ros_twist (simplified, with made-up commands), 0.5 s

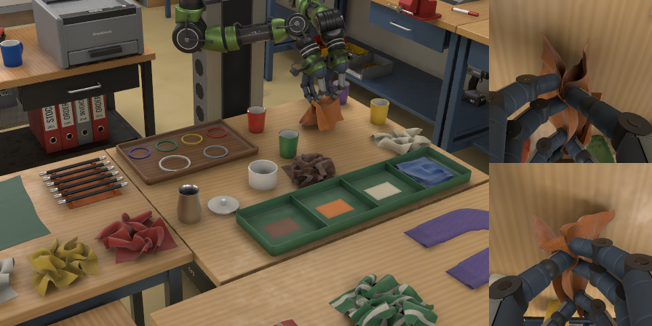R 344 51 122, 5 9 -99, -100 -4 -5, 0, tips 0 -6 145, 12 8 144, -12 6 147. L 345 123 121, 5 -9 -100, 100 -5 6, 0, tips 0 3 144, 12 -18 144, -12 -9 147. Base. Camera 1861 -1159 1003, -73 46 -50, 52 85 1

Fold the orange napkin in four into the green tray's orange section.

right_twist: {linear: {x: 0.114, y: -0.062, z: 0.106}, angular: {x: 0.02, y: -0.24, z: -0.09}}
right_gripper: {position: 0.000}
right_thumb: {thumb_x: 0.000, thumb_y: 0.000, thumb_z: 0.000}
right_index: {index_x: 0.000, index_y: 0.000, index_z: 0.000}
right_middle: {middle_x: 0.000, middle_y: 0.000, middle_z: 0.000}
left_twist: {linear: {x: 0.115, y: -0.064, z: 0.106}, angular: {x: -0.03, y: -0.26, z: -0.05}}
left_gripper: {position: 0.000}
left_thumb: {thumb_x: 0.000, thumb_y: 0.000, thumb_z: 0.000}
left_index: {index_x: 0.000, index_y: 0.000, index_z: 0.000}
left_middle: {middle_x: 0.000, middle_y: 0.000, middle_z: 0.000}
cmd_vel: {linear: {x: 0.000, y: 0.000}, angular: {z: 0.000}}
